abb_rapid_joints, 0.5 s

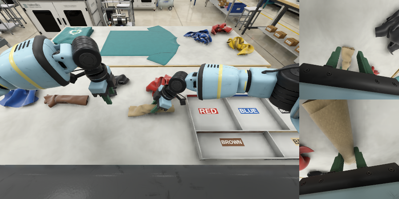R joints 106 25 -109 91 101 -44 -32, 498 -18 857, 0 47 -88, -100 0 0, 28. L joints 105 41 -83 108 84 -91 -23, 479 169 974, 6 -4 -100, 100 0 6, 44. Torso joints 452. Base. Head 0 52. Camera 162 0 1359, 62 0 -79, 0 -100 0
T_ROB_R: MoveAbsJ [106.2,25.2,-108.9,90.6,100.7,-43.9,-32.0], vmax, fine, tool0;
T_ROB_R: g_MoveTo 27.6;
T_ROB_L: MoveAbsJ [104.9,40.8,-83.4,108.2,84.0,-90.5,-22.9], vmax, fine, tool0;
T_ROB_L: g_MoveTo 44.3;
Set_torso [451.7];
Set_base [0.0,0.0,0.0];
Set_head [0.0,52.0];

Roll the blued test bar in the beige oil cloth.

T_ROB_R: MoveAbsJ [104.7,23.8,-108.1,85.7,102.8,-44.8,-36.2], vmax, fine, tool0;
T_ROB_R: g_MoveTo 17.7;
T_ROB_L: MoveAbsJ [105.3,38.9,-84.0,104.5,86.4,-93.3,-24.3], vmax, fine, tool0;
Set_head [-0.1,52.0];
